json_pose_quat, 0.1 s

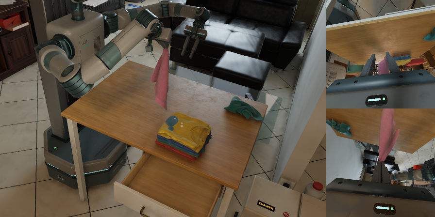R 571 -23 1126, -1 74 -67, -100 -6 -6, 2. L 564 309 928, 0 -71 -71, 100 0 0, 40. Base. Camera 1074 -1150 1728, -31 72 -62, 89 45 7
{"right": {"position": [0.571, -0.023, 1.126], "rotation": [0.295, -0.673, 0.619, 0.276], "gripper": 0.002}, "left": {"position": [0.564, 0.309, 0.928], "rotation": [0.271, 0.652, 0.654, -0.270], "gripper": 0.040}, "base": [0.000, 0.000, 0.000]}

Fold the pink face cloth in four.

{"right": {"position": [0.564, -0.029, 1.132], "rotation": [0.296, -0.648, 0.636, 0.296], "gripper": 0.000}, "left": {"rotation": [0.270, 0.652, 0.655, -0.270]}}
